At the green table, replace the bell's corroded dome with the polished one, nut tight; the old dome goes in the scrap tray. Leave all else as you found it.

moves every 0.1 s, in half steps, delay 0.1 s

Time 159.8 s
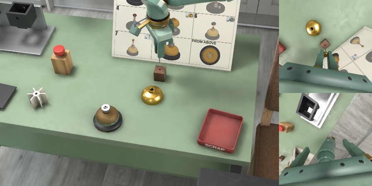C549 R408718593500600499448501585110e404640661 L504752512501600500465501594014e572673503

hold
hold
hold
L498508499
L498516496
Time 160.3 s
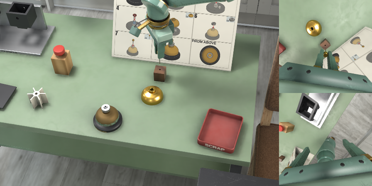C549 R408718593500600499448501585110e404640661 L505752512501600500465501594014e572673503

L498518496
L499516497
L501510498
L500504500
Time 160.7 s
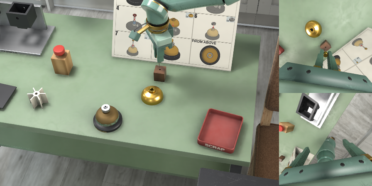C549 R408718593500600499448501585110e404640661 L504756511501600500465501594014e572675504

L500502500
hold
hold
hold
